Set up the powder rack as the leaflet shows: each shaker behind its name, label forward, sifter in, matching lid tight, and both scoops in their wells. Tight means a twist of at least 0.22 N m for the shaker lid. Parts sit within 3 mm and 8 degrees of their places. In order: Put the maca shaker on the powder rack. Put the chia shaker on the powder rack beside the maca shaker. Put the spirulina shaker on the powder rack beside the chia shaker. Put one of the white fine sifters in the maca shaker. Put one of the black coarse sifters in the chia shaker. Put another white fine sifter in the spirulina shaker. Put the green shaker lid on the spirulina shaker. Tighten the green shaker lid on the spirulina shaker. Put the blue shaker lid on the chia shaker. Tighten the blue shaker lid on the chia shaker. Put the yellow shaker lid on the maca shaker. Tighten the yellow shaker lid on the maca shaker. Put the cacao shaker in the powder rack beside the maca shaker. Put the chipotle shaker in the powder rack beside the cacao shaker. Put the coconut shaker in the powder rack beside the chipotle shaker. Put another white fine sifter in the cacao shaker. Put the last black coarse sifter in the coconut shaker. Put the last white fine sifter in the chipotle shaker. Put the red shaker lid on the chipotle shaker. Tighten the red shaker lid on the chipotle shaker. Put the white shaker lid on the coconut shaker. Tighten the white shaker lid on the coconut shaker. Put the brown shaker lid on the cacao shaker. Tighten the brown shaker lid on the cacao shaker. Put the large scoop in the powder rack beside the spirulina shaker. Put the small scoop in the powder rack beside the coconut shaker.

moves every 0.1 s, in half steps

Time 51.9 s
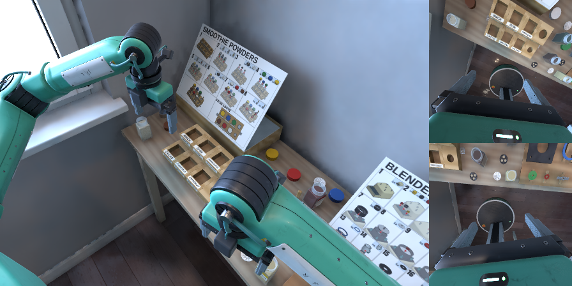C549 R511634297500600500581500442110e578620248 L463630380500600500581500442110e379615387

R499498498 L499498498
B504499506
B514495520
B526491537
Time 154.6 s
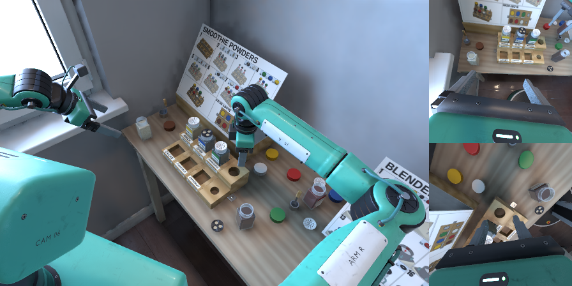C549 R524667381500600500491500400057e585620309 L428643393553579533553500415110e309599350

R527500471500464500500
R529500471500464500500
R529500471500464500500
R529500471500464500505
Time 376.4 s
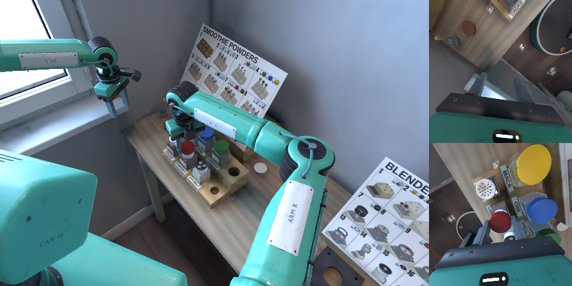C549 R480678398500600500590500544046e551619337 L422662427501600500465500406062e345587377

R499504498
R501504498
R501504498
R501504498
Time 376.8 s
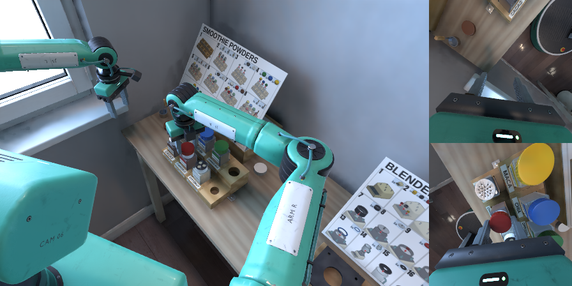C549 R480679398500600500590500544046e551620337 L422662427501600500465500406062e345587377

R501504498
R501498498
hold
hold
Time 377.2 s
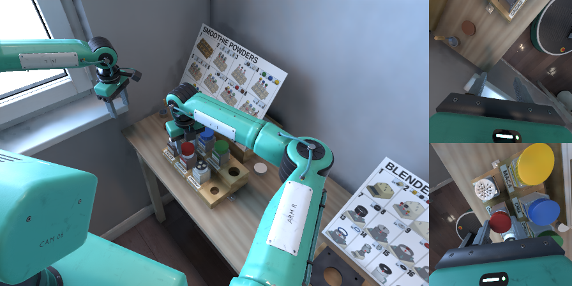C549 R480679398500600500590500544046e551620337 L422663427501600500465500406062e345587377

hold
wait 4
R503498495
hold
hold
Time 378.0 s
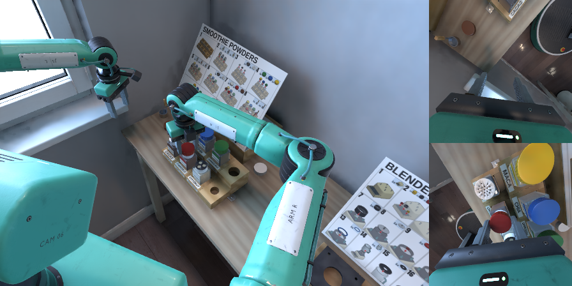C549 R481679398500600500590500544046e551620337 L422662427501600500465500406062e345587377

R501502498
R501504498
R501504498
R501504498
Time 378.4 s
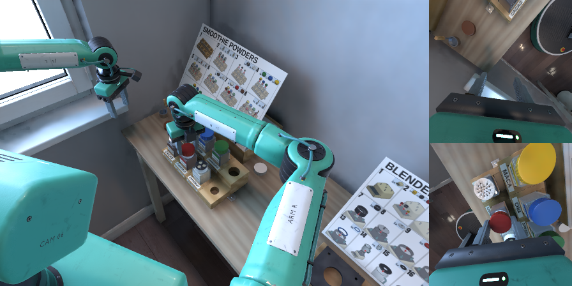C549 R481680398500600500590500544046e551620337 L422662427501600500465500406062e345587377

R501504498
R501504498
R501504498
R501504498
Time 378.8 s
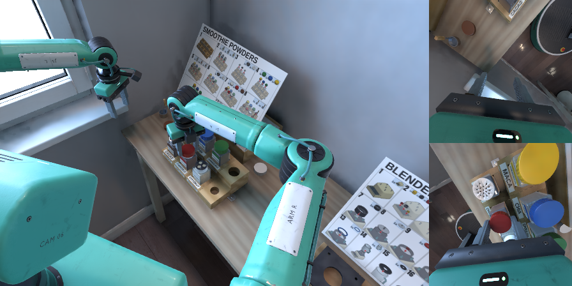C549 R481682398500600500590500544047e551621337 L422662427501600500465500406062e345587377

R501504498
R501498498
hold
hold
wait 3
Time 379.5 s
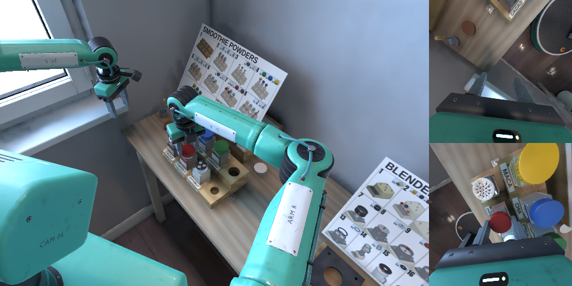C549 R481682398500600500590500544046e551621337 L422662427501600500465500406062e345587377

hold
R499500498500510500500
R499500498500526500500
R501502498500548500500
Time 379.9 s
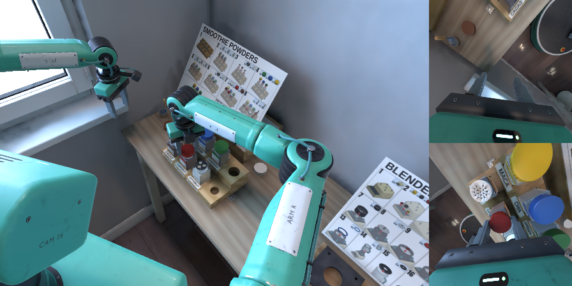C549 R480682398500600500595500531046e551621337 L422662427501600500465500406062e345587377

R501502498500572500500
R501502498500588500500
R501502498500592500500
R501502498500592500500
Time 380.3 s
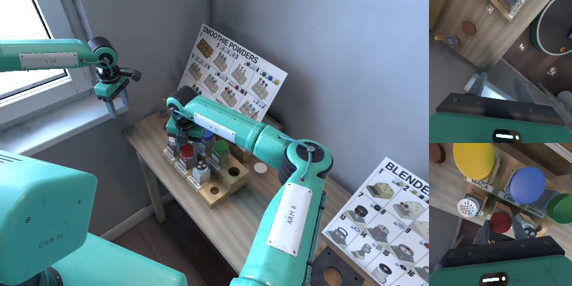C549 R481682398500600500597500476046e551622337 L422662427501600500465500406062e345587377

R501502498500592500500
R501500498500590500500
R501500498500592500500
R501502498500592500500
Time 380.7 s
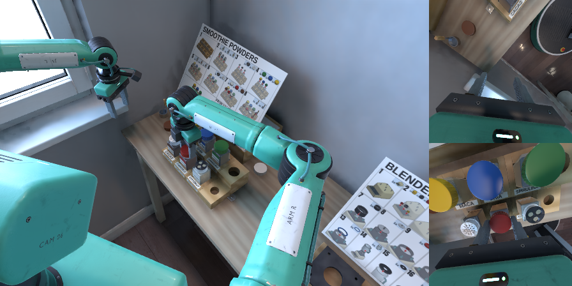C549 R481682398500600500551500414046e551622337 L422662427501600500465500406062e345587377

R501502498501592502500
R501500498501592502500
R502500499500592500500
R500500500500590500500
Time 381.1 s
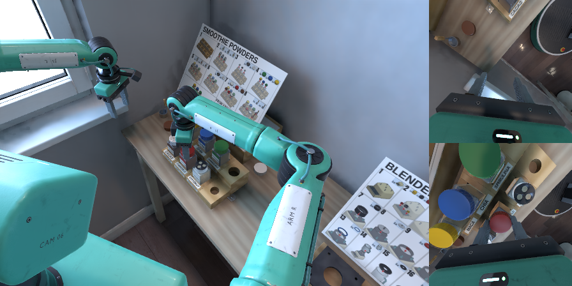C549 R481682398500600500484500401046e551624337 L422662427501600500465500406062e345587377

R501500498502590499500
R501502498502592499500
R502500499500592500500
R502500499500592500500
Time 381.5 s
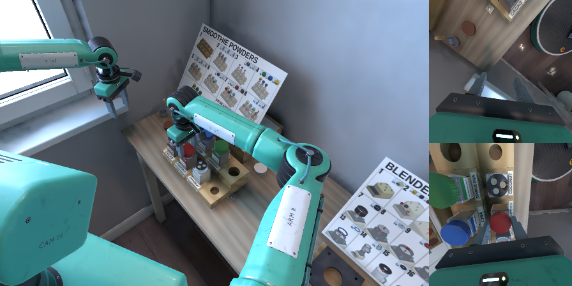C549 R481682398500600500430500429046e551625337 L422662427501600500465500406062e345587377

R501500498502590499500
R501502498502590499500
R502500499500592500500
R502500499500592500500
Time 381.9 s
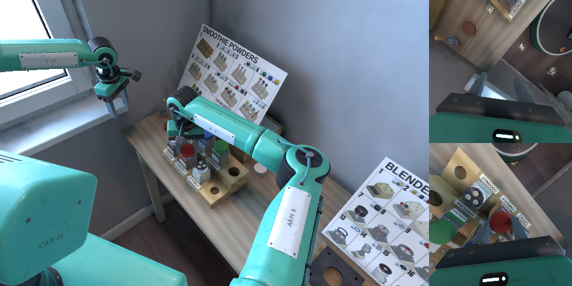C549 R481682398500600499400500499046e551626336 L422662427501600500465500406062e345587377

R499502498502590499500
R501502498502590499500
R502500499502592499500
R502500499500592500500
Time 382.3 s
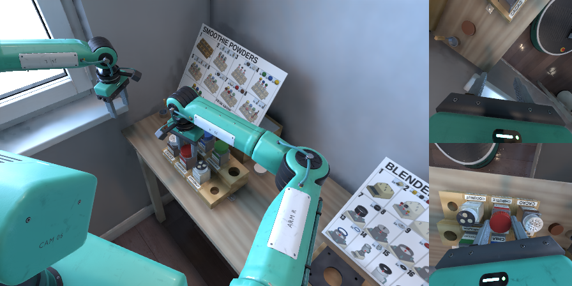C549 R481682398500600500423500564047e551627336 L422662427501600500465500406062e345587377

R499500498501592502500
R499500498502590499500
R499502498500590500500
R502500499501590502500
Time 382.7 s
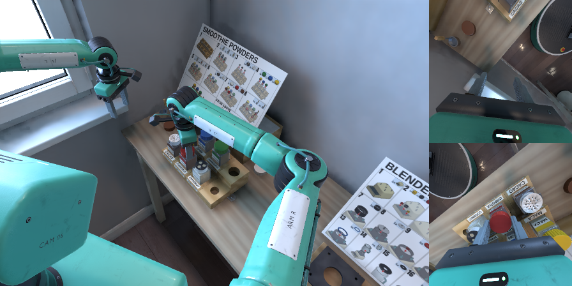C549 R480682398500600500482500598047e550629336 L422662427501600500465500406062e345587377

R502500499502590501500
R502500499502580499500
R500500500500560500500
R502500499500538500500
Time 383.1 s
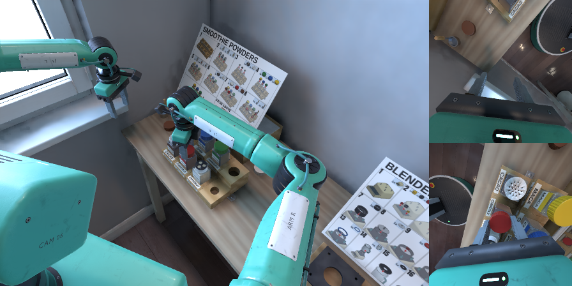C549 R480682398500600499534500594046e550631336 L422662427501600500465500406062e345587377

hold
R501500498502502499500
hold
hold
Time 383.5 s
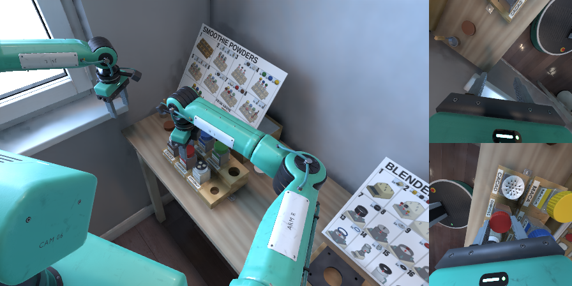C549 R480682398500600500538500593046e550631336 L422662427501600500465500406062e345587377

R502500499500500500510
hold
hold
R499496496502484499500
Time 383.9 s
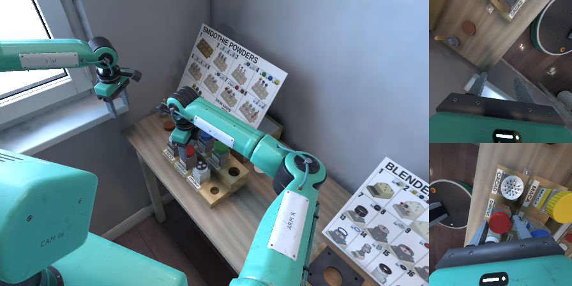C549 R481683398500600500536500593056e550631336 L422662427501600500465500406062e345587377

R499496496502464501500
R501496498500438500500
R503498497500414500500
R501498498500400500500
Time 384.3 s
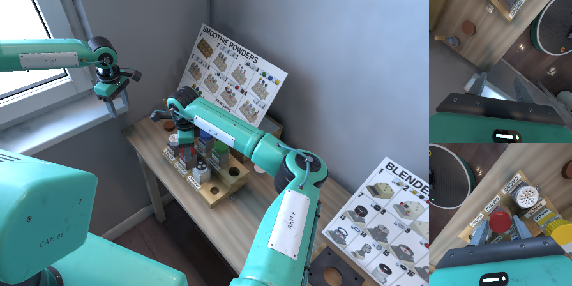C549 R481682398500600500484500599056e551630336 L422662427501600500465500406062e345587377

R501498498500398500500
R499498498500396500500
R501498498500396500500
R501498498500398500500
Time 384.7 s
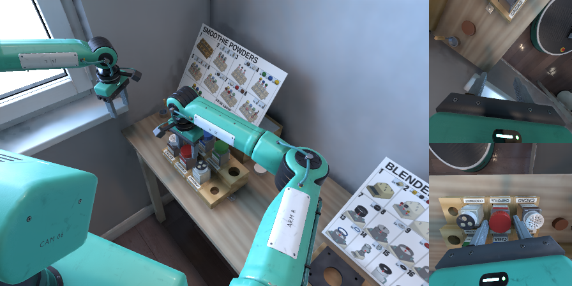C549 R481682398500600500418500557056e551628336 L422662427501600500465500406062e345587377

R501498498500398500500
R499498496500396500500
R499498498501396502500
R501498498501396502500
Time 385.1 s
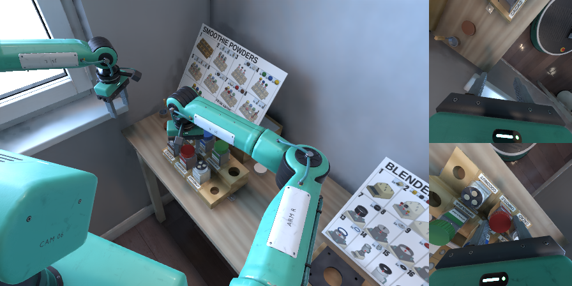C549 R480682398500600500402500482056e551626337 L422662427501600500465500406062e345587377

R503498497502396499500
R501498498502398499500
R501496498500396500500
R501496498500396500500
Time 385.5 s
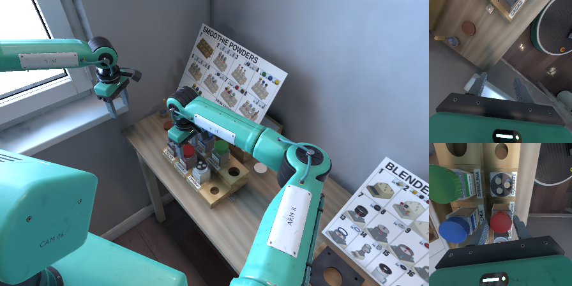C549 R481682398500600500444500417056e551624336 L422662427501600500465500406062e345587377

R501498498500398500500
R501498498500398500500
R501498498500396500500
R501498498500398500500
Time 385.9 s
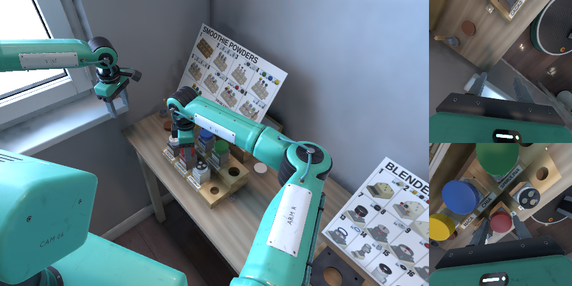C549 R481682398500600500509500400056e551623337 L422662427501600500465500406062e345587377

R501498498500396500500
R501498498500396500500
R499498496500396500500
R499498496500396500500
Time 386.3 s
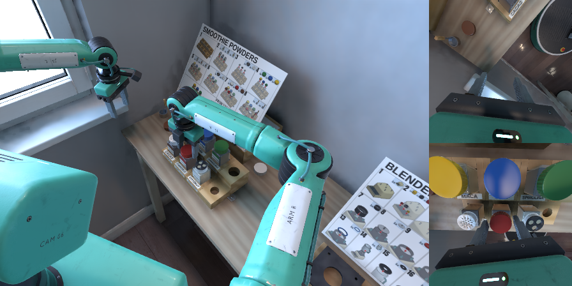C549 R481682398500600500578500437056e551622337 L422662427501600500465500406062e345587377

R501498498500398500500
R501498498500396500500
R501500498500396500500
R501500498500412500500
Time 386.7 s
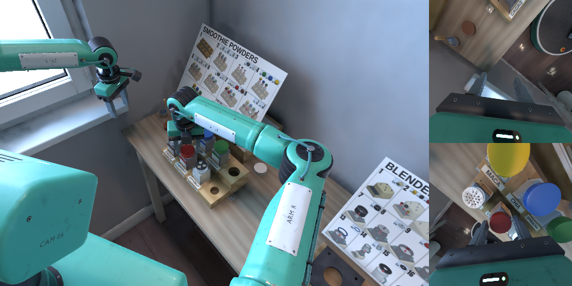C549 R481682398500600500598500519056e551621337 L422662427501600500465500406062e345587377

R501498498500432500500
R501498498502458499500
R501498498502484499500
hold
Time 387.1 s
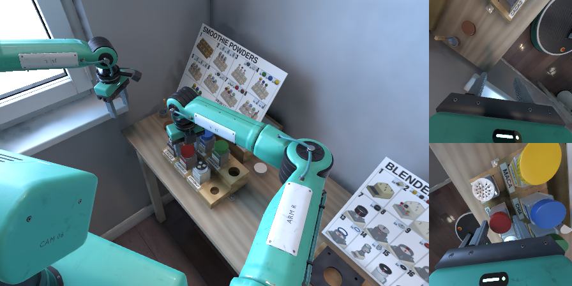C549 R480682398500600501590500544056e551621337 L422662427501600500465500406062e345587377

R501498498500500500497
hold
R501498498500500500497
hold
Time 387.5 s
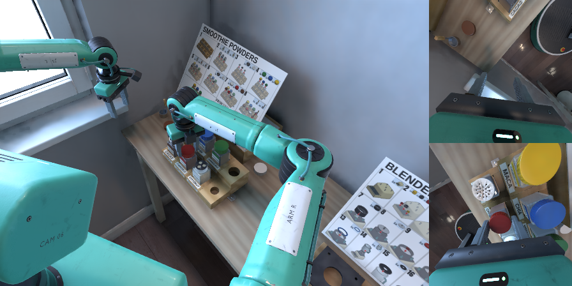C549 R481682398500600500590500544050e551621337 L422662427501600500465500406062e345587377

R501498498500500500497
hold
R501498498500500500497
hold
R501498498500500500497
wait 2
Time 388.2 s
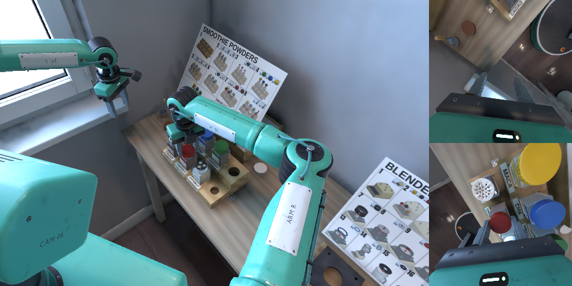C549 R481682398500600500590500544047e551621337 L422662427501600500465500406062e345587377

R501498498500504500500
R501500498500518500500
R501500498500536500500
R501502498500560500500
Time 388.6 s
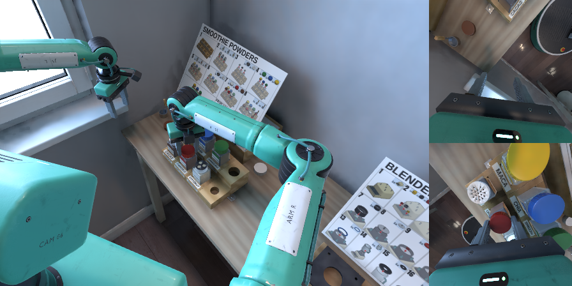C549 R481682398500600500597500526047e551621337 L422662427501600500465500406062e345587377

R501502498500582500500
R501502498500590500500
R499502498500592500500
R499502498500592500500
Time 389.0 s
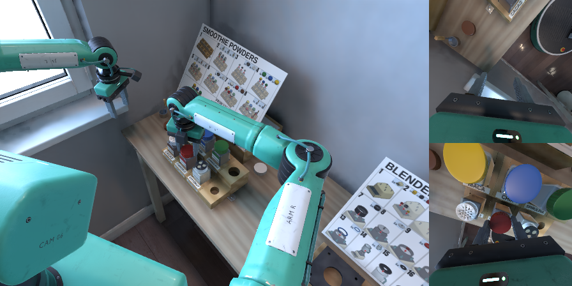C549 R481682398501600499591499458047e551622337 L422662427501600500465500406062e345587377

R499502498502592501500
R499502498502590501500
R499502498501590502500
R499500498501592502500
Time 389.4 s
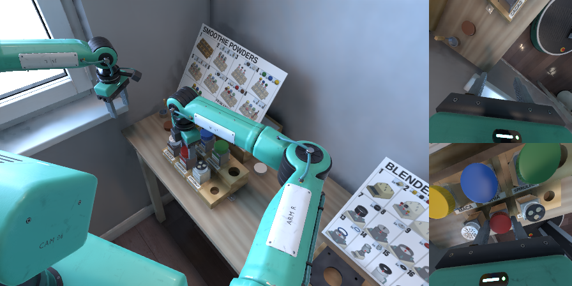C549 R481683398500600499543499410047e551623337 L422662427501600500465500406062e345587377

R499500498502592501500
R499500498502590501500
R500500500502590501500
R500500500502590501500
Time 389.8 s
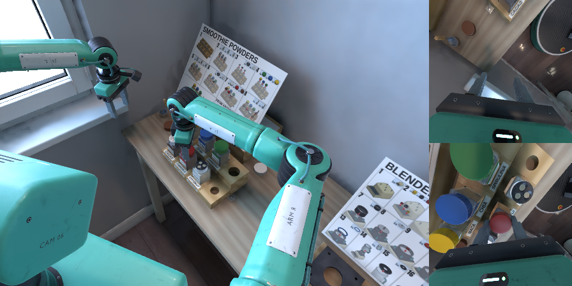C549 R481683398500600500475500403047e551624337 L422662427501600500465500406062e345587377

R500500500502592499500
R499500498502592499500
R499502498502590501500
R500502500502592501500
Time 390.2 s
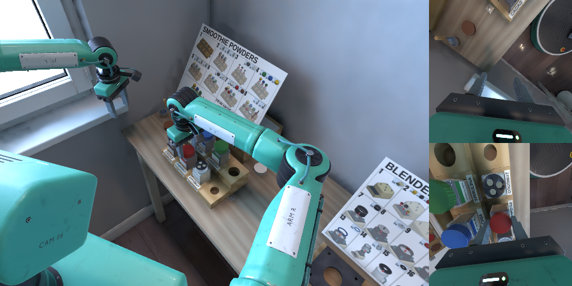C549 R481683398500600500424500435047e551625337 L422662427501600500465500406062e345587377

R500500500502590499500
R502500499502590499500
R502502499502590499500
R501502498502592499500
